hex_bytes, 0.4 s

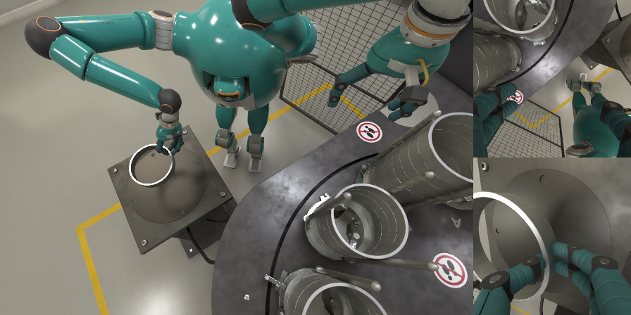R -295 725 342, -28 93 -24, 71 37 60, 0, tips 0 -9 145, 12 7 146, -12 8 146. L 215 345 245, 0 100 0, -97 0 22, 89, tips 0 56 146, 12 -50 147, -12 -50 147. Camera 853, -6 92 39, 100 6 0

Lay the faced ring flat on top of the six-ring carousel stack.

6818645477F768E4A5FFF80080080080080080080080080089F8DF84374485569D86080077C8008008B47FF8008B47FF
